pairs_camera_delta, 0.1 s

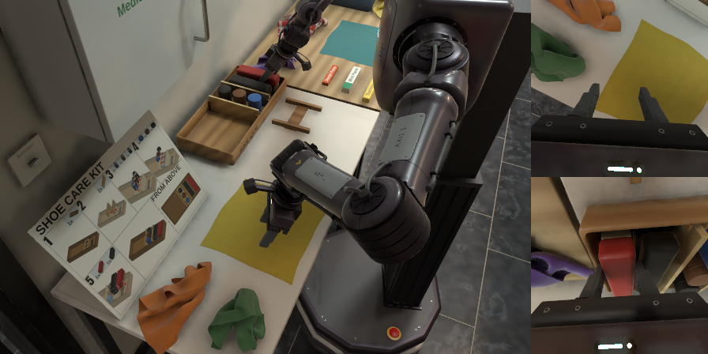R 3 -351 1600, -45 43 78, -41 68 -61, 43. L -1 124 1083, -35 63 70, 2 -74 67, 59. Base. Camera 1781, 0 -67 -74

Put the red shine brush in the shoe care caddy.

R: position x=+0 y=+2 z=+1 rotation rx=+0.0 ry=-0.1 rz=+0.0 grip=-8 | L: position x=+0 y=+0 z=+0 rotation rx=+0.1 ry=+0.0 rz=+0.0 | base forward=+0 left=+0 turn_left=+0.0
